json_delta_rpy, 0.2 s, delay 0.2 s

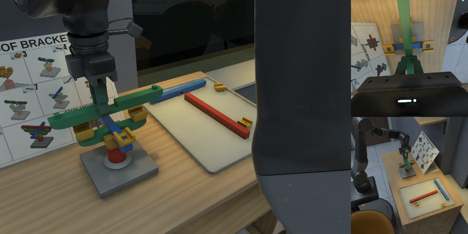R 515 93 196, -1 0 -100, -100 -1 1, 19. Base. Camera 49 217 488, 68 -46 -57, -55 -84 2

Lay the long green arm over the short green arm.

{"arm": {"position": {"x": 0.5, "y": 0.2, "z": -1.1}, "grip": 0.08}}
